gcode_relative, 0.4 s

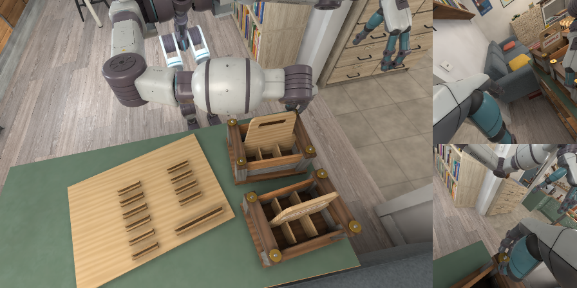R 713 234 911, -2 0 -100, -38 92 1, 17, tips 20 37 153, 35 74 154, 8 74 154. L 680 499 1045, 0 0 -100, -100 -1 0, 119, tips 21 14 152, 30 -130 154, 6 -130 154. Camera 1088 -155 1523, -49 11 -86, 34 94 -7

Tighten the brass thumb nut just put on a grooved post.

T1 G91 G1 X-1.1 Y-0.5 Z0.3 A0.0 B0.4 C-28.1 S1.7
T2 G91 G1 X-0.1 Y0.2 Z0.0
